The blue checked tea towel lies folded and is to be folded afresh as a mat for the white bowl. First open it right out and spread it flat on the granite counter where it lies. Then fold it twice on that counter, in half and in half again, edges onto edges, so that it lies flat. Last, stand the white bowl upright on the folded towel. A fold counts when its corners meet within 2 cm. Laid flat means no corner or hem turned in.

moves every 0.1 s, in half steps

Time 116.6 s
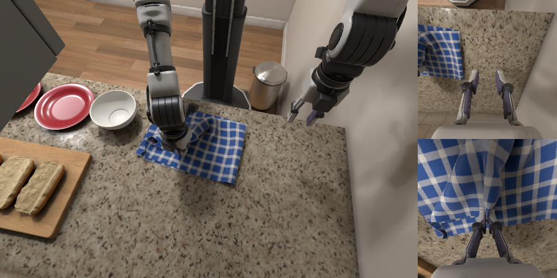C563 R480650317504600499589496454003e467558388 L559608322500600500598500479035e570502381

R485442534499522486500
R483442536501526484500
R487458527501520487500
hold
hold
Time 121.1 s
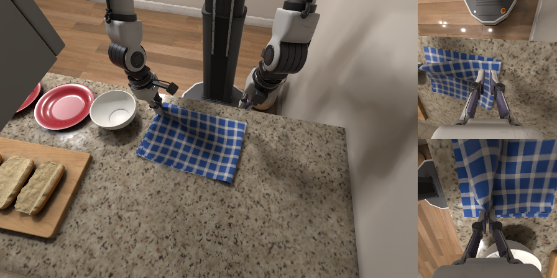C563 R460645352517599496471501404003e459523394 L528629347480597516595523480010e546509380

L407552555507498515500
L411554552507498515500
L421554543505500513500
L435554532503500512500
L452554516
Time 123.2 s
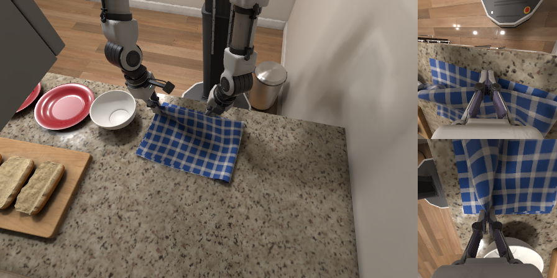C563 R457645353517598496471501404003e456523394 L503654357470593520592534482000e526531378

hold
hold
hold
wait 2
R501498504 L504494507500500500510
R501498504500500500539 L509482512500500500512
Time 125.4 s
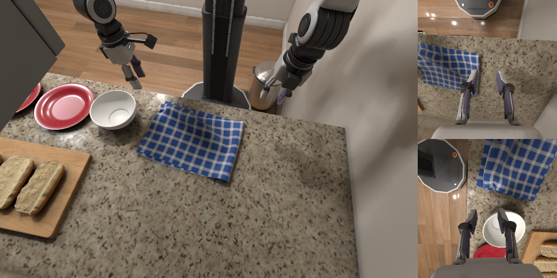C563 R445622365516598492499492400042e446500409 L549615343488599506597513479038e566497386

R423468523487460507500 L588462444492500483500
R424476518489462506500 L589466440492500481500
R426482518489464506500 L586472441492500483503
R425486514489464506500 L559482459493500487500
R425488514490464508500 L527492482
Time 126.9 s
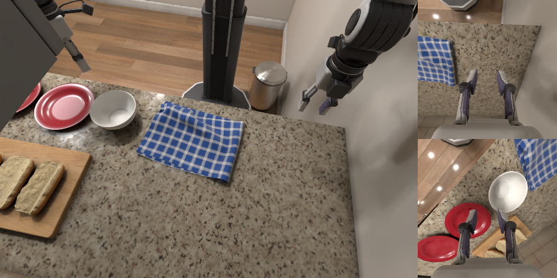C563 R405615372515597482560476423043e399500431 L568608330500600500598500479041e581498385

hold
L499498504
L499498504
hold
hold
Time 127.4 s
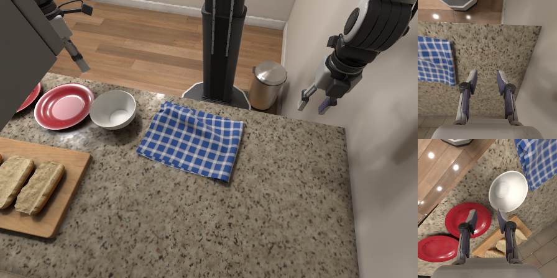C563 R405615372515597482560476423043e399500431 L568608330500600500598500479041e581498385

R522502499506494499503 L489508496500512500500
R541504493510486500506 L475516487500526500503
R557508488512482499500 L465524481500536500500
R558510486512482497500 L465524479500538500504
R557512488512482497500 L465524481500536502500
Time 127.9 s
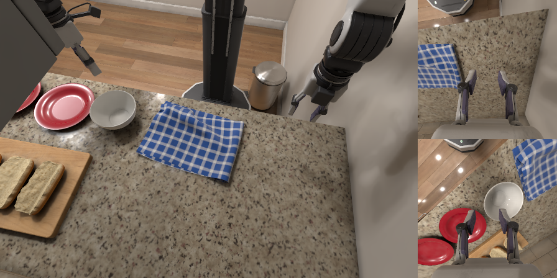C563 R414616369517598491567482428048e410499422 L562612327501600500592499460045e574501382

R556512492511482496504 L466522483500536502500
R556512492511484496500 L464522485498536500500
R556512492511484496500 L464522483498536500503
R557514488511484496500 L461522482498536500500
R557516488509486496503 L463524481500536502500
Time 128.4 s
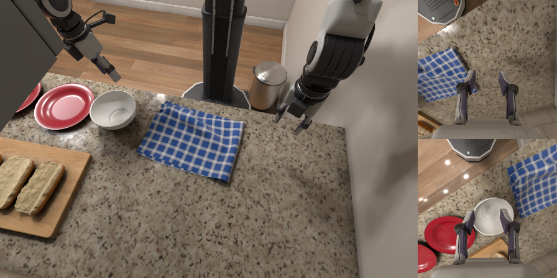C563 R427619367519598503576487436053e425502411 L554618322501600500576499435048e564507378

R557516488509486494500 L463524481500536502500
R555516490509486494500 L463524481500536502500
R555514490509486494500 L462524484498536500500
R556516492509488494500 L460524484498536500504
R557516490511488494500 L459522482498536500500
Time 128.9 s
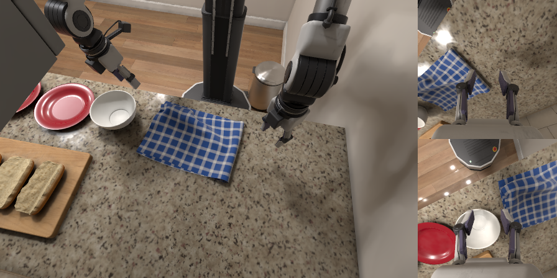C563 R440623363521597513582489444056e438507404 L544624317501600500553500415052e556515374

R559518489511488494500 L457522481500536500500
R559520487511488494500 L457522479500536500500
R559522487509490496500 L455522479500536502500
R559522487509490496500 L455522481498536502500
R559522489509490496500 L455522481498536502503
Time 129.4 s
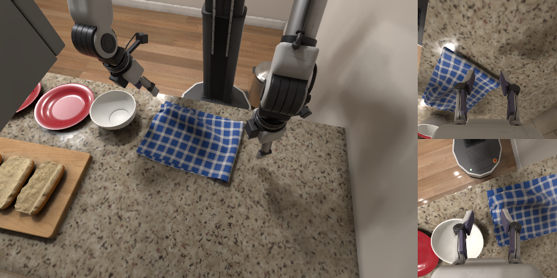C563 R454628360522595523587492451056e451516398 L534629312501600501526500403052e548524371

R557524490509490494500 L457524483498536500500
R555528490507490496500 L457526483500536500500
R551530491507492496500 L460530484500536500500
R549532492506494499500 L462532484498536502500
R547536492506494501500 L468538484498538502500
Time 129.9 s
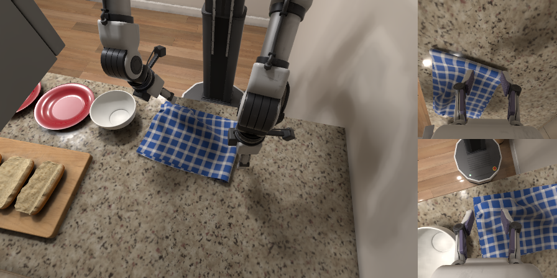C563 R466635357522592532590493457056e460526393 L524636307501600501496501400055e542535369

R545540492505494503500 L470542486498538500500
R540546496505494505500 L478550490498534500500
R531550500504496507500 L482552494498528500500
R520548508502498508500 L493548495498518500500
R514542516 L500538500
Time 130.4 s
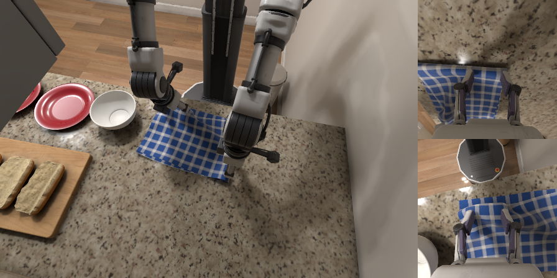C563 R475646355516592537592499461056e466538390 L519648304501600500471500404055e540549367

R509534521 L505530503
R507530523 L505524503
R506526519 L505522503
R506522517500498500500 L504518501
R503514512 L505514503
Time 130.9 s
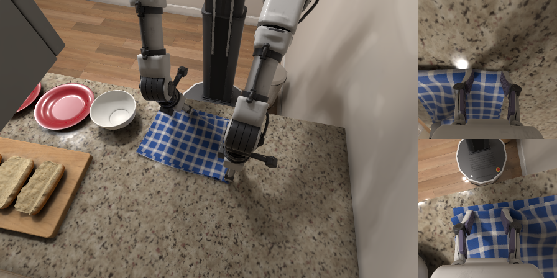C563 R477654359516592536592500461056e468542390 L520654303500600500470500405055e540554366

hold
hold
hold
hold
hold
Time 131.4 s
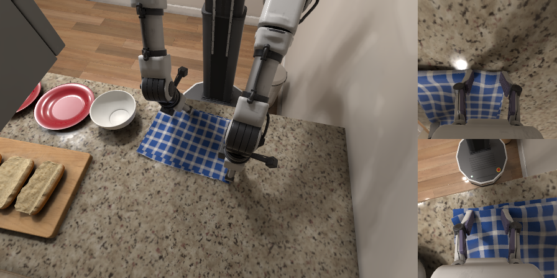C563 R477654360516592537592500461056e468542390 L520655303500600499470499405055e541555366

hold
hold
R498484502491500498500 L502482508
R494468501482500494500 L503464514
R489458498476500491500 L505456525502500500500
R483462497474500491500 L511460543502502500500
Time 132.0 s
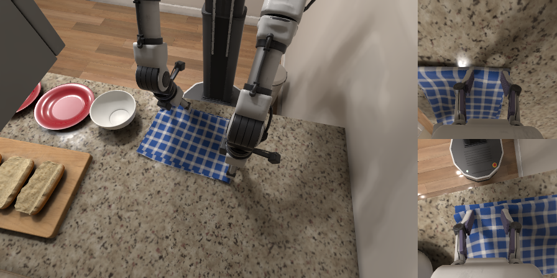C563 R476649359519595526592492462056e469535392 L521649306500600500470500405055e540548367

R478470492472500492500 L521470571502504500500
R475478487472498494500 L528480594500508500500
R475486489475498497500 L532488602500508500500
R478494494480500500500 L531494596502506500500
R483504497484502501500 L528502582502504500500
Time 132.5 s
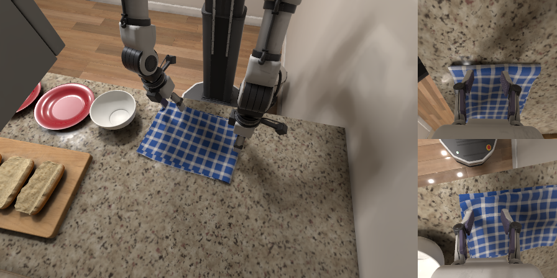C563 R470646357522597507592481465056e466526394 L528646326500600499465499406055e540529372

R488510501486502503500 L523510571502504500500
R492516502490500502500 L518518554
R493518506492500502500 L512520536
R495520507 L508522519
R498520509 L506524509
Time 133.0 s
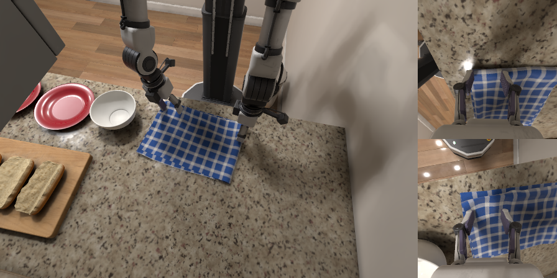C563 R469650357522598500592480466056e465527394 L531651335500600500464500407055e539526373

R501520512 L505528503
R501520514 L504526501
L502518502
R500504508
hold
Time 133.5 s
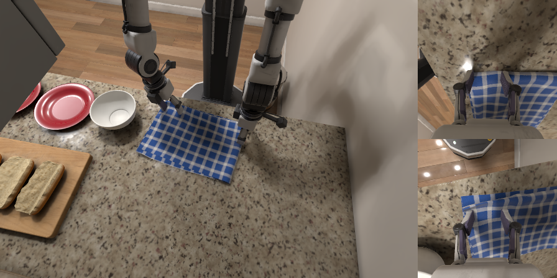C563 R469653359521598500592480466055e465529393 L532655335500600500464500407055e540530371

R501502504
hold
R500492502 L500496502
R498474500 L500484502
R492454502500502500500 L500472502
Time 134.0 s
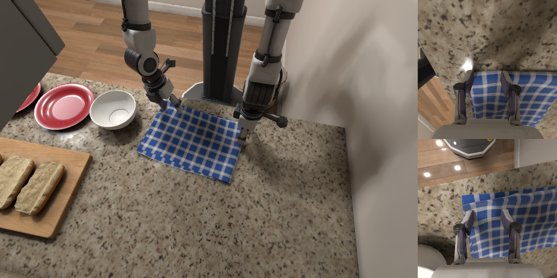C563 R468651358521598500592480466056e465528393 L532653335500600500464500407055e540529371

R483438506500504500500 L501458504
R468428513498508498497 L503448503500498500500
R450420517498514498500 L511440502500496500500
R435418520498520498496 L520432498500490500500
R427424520498522498500 L529426494500486500500
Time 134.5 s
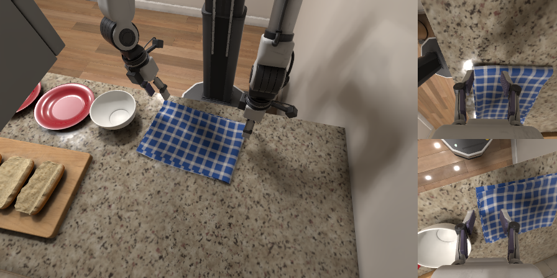C563 R458633361522597496588479457051e459513400 L535640335500600500468500405055e542520375

R421434521496524501500 L537426492500482500500
R415442522497526503500 L541432491500482498500
R410450521498528502495 L543438493502480498500
R407456522498528502500 L545442492502480498500
R402464521498528502500 L549444492500478500500
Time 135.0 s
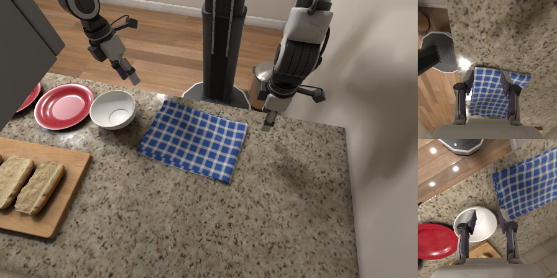C563 R437621366521597489576477440046e437500410 L545625332500600500483500401055e553508379

R400468521497526503500 L555446490500476500500
R402474521499524504497 L559450489500474498500
R400478521499524504500 L565452490500472498500
R400482519499522504500 L569458489500472498500
R396486520498522502500 L573460488500470498500
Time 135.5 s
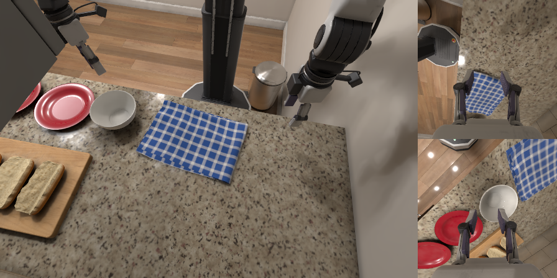C563 R414615370518597483564475427043e409498424 L559614330499600500505500400055e570501382

R416490518499516504500 L560470491502476498500
R449496511501510504500 L536482494500486498500
L514494497500494498500
L504500499
hold
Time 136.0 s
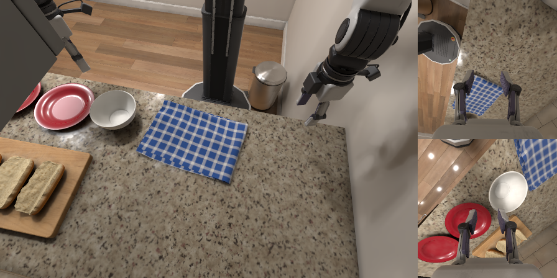C563 R405615372516597482560476423043e398500431 L565611328500600500514500401055e578500383

hold
hold
R501498506
hold
R503498503
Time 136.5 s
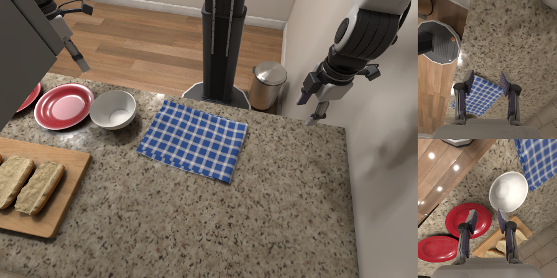C563 R405615372516597482560477423043e399500431 L565611328500600500514500401055e577500383

hold
hold
hold
R525504501503512495500
R549512498506524491500
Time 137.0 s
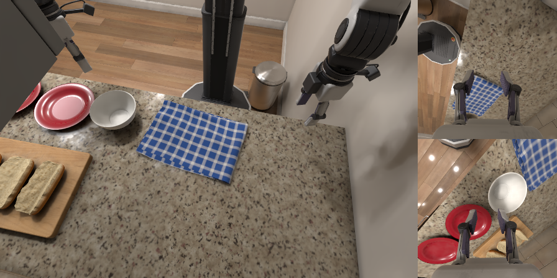C563 R408615372516597483556476421043e400499430 L565611329500600500514500401055e577500383

R568520494508532490500
R572524491510534488500
R570524491510536488500
R566526492510534488500
R566528492510534490500
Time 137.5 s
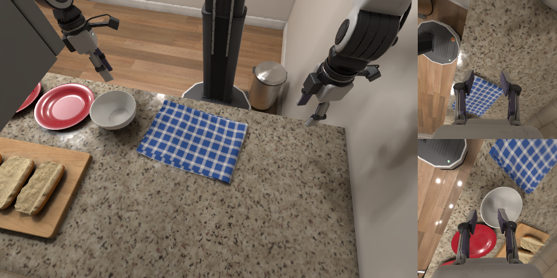C563 R424621369520597486530480407043e415500418 L565611328500600500514500401055e577500383

R565530490510534490500
R567530488512534491500
R567532486512534491500
R568536483513536493500
R570538483513540493500
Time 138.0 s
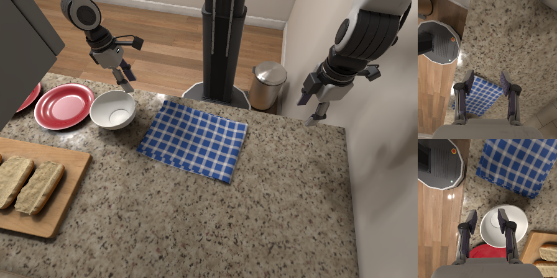C563 R439629365521597490501490401043e433505407 L565611328500600500514500401055e577500383

R570542481515540493500
R568544481515538493500
R561546481513534493500
R558546484509530496500
R548546488505522497500
